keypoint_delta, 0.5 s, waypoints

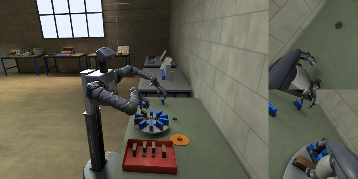R 71 695 1442, 0 100 0, 87 0 49, 38, tips 15 20 124, 24 73 125, 6 73 126, -10 40 66, -22 39 60. L 288 727 1769, 0 100 0, -87 1 50, 44, tips 15 -17 124, 24 -76 125, 6 -76 125, -10 -41 66, -21 -39 60. Base. Camera 1645, -1 33 94, 100 3 0

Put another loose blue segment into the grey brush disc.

R500500499504501502496500498t500500500i500500500m500499500r500500500l500500500 L534528607487499469513500535t500501500i500500500m500500500r500500500l500500500 B500500500
